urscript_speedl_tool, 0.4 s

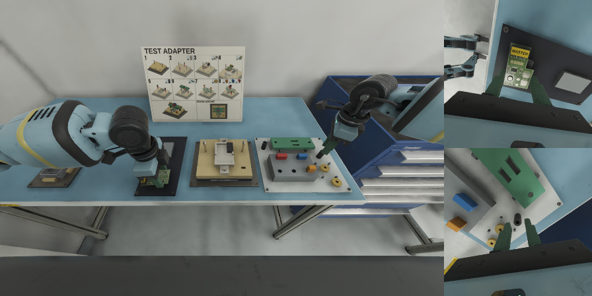R 366 397 336, 0 100 0, 49 0 87, 29. L -196 422 238, 0 100 0, -9 0 100, 51. Base. Head 0 50. Camera 1308, 0 77 64, 100 0 0

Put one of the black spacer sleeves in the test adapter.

speedl(in_tool([-0.001, -0.003, 0.070, -0.01, 0.01, 0.00]), a=5) # right
rq_move(255) # right
speedl(in_tool([-0.015, 0.007, -0.164, -0.01, 0.00, 0.07]), a=5) # left
rq_move(159) # left
set_base([0.000, 0.000, 0.000])
set_head([0.00, 0.00])
